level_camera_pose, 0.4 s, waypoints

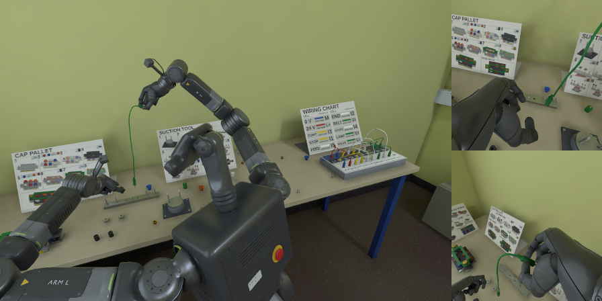R -358 245 879, -49 80 -33, -64 -7 77, 2, tips 17 34 106, 19 56 108, 7 45 63, -10 43 56, -22 42 51. L -464 524 736, 45 76 47, 72 0 -69, 18, tips 17 -23 107, 17 -70 108, 6 -43 74, -10 -40 66, -22 -39 60. Base. Camera 1496, -3 46 89, 100 6 0
R410561470451580467436493577002t500500500i500500500m500500500r500500500l500500500 L384631434545576547572500431018t500500500i500500500m500500500r500500500l500500500 B500500500

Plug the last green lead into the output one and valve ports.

R411561464455577454428500570000t501503498i500496498m500499500r500499500 L389634441542579544572500431018m500500499r500500499
